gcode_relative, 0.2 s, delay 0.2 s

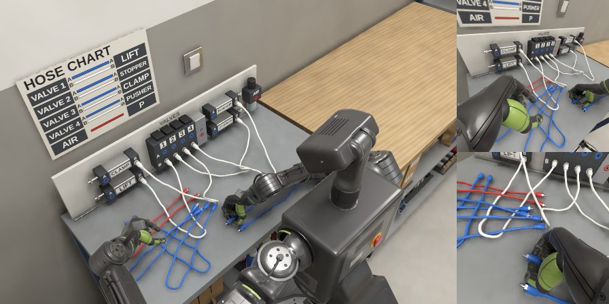R 356 86 -1, -12 45 -89, 98 -6 -17, 4, tips 17 32 107, 18 59 108, 6 44 74, -10 40 66, -21 39 60. L 362 343 184, -17 -65 -74, -97 26 0, 14, tips 15 -27 125, 15 -68 125, 6 -44 75, -10 -40 66, -21 -39 59. Base. Camera -284 616 1147, 55 -46 -70, -67 -74 -4

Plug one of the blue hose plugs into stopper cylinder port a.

T1 G91 G1 X0.0 Y0.0 Z0.0 A0.0 B0.0 C0.0 S0.0
T1 M100 (thumb) 0.1 3.4 -0.4
T1 M100 (index) 0.4 -3.3 -0.8
T1 M100 (middle) 0.1 0.1 -2.4
T1 M100 (ring) 0.0 0.0 -2.4
T1 M100 (little) 0.0 1.0 -2.2
T2 G91 G1 X0.0 Y0.0 Z0.0 A0.0 B0.0 C0.0 S13.5
